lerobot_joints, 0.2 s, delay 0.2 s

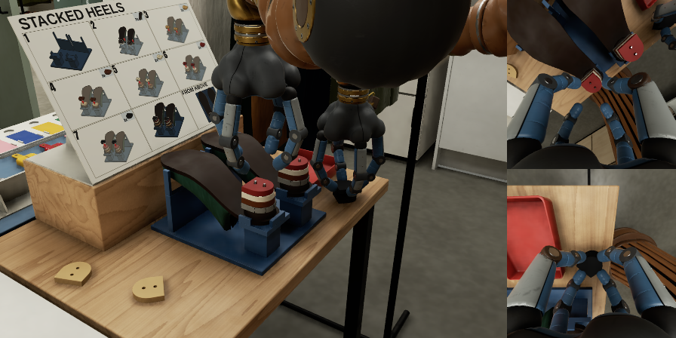R joints 10 -13 16 87 4 -74 -156, 358 -414 37, -1 0 -100, -64 77 1, 37, tips 0 -28 178, 28 0 179, 0 29 178, -29 0 178. L joints -40 8 -10 87 2 -94 135, 425 -151 192, -1 -1 -100, -7 -100 1, 61, tips 0 40 179, 40 0 179, 0 -40 179, -40 0 179. Torso joints 801. Camera 59 504 529, 45 -78 -44, -87 -49 -1
{"right_j1.pos": 9.9, "right_j2.pos": -13.5, "right_j3.pos": 15.6, "right_j4.pos": 86.8, "right_j5.pos": 3.6, "right_j6.pos": -74.2, "right_j7.pos": -155.7, "right_grip.pos": 19, "right_thumb_x.pos": 0.0, "right_thumb_y.pos": -27.6, "right_thumb_z.pos": 177.6, "right_index_x.pos": 28.3, "right_index_y.pos": 0.2, "right_index_z.pos": 178.7, "right_middle_x.pos": 0.0, "right_middle_y.pos": 29.1, "right_middle_z.pos": 178.0, "right_ring_x.pos": -29.3, "right_ring_y.pos": 0.0, "right_ring_z.pos": 178.2, "left_j1.pos": -39.8, "left_j2.pos": 7.9, "left_j3.pos": -9.8, "left_j4.pos": 87.1, "left_j5.pos": 2.1, "left_j6.pos": -94.3, "left_j7.pos": 135.5, "left_grip.pos": 31, "left_thumb_x.pos": 0.0, "left_thumb_y.pos": 40.4, "left_thumb_z.pos": 178.7, "left_index_x.pos": 40.0, "left_index_y.pos": 0.0, "left_index_z.pos": 178.8, "left_middle_x.pos": -0.1, "left_middle_y.pos": -40.4, "left_middle_z.pos": 178.9, "left_ring_x.pos": -40.0, "left_ring_y.pos": 0.0, "left_ring_z.pos": 178.8, "t1.pos": 801.5}

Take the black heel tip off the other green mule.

{"right_j1.pos": 9.8, "right_j2.pos": -13.2, "right_j3.pos": 15.6, "right_j4.pos": 85.7, "right_j5.pos": 3.5, "right_j6.pos": -73.1, "right_j7.pos": -155.7, "right_grip.pos": 11, "right_thumb_x.pos": 0.0, "right_thumb_y.pos": -14.0, "right_thumb_z.pos": 170.8, "right_index_x.pos": 5.2, "right_index_y.pos": 1.7, "right_index_z.pos": 166.7, "right_middle_x.pos": 0.1, "right_middle_y.pos": 7.1, "right_middle_z.pos": 167.1, "right_ring_x.pos": -5.5, "right_ring_y.pos": 1.0, "right_ring_z.pos": 165.4, "left_j1.pos": -40.4, "left_j2.pos": 8.1, "left_j3.pos": -10.3, "left_j4.pos": 86.5, "left_j5.pos": 1.6, "left_j6.pos": -94.1, "left_j7.pos": 135.9, "left_grip.pos": 31, "left_thumb_x.pos": 0.0, "left_thumb_y.pos": 40.1, "left_thumb_z.pos": 178.7, "left_index_x.pos": 40.1, "left_index_y.pos": 0.0, "left_index_z.pos": 178.7, "left_middle_x.pos": -0.1, "left_middle_y.pos": -40.6, "left_middle_z.pos": 178.7, "left_ring_x.pos": -40.1, "left_ring_y.pos": 0.0, "left_ring_z.pos": 178.7, "t1.pos": 801.5}
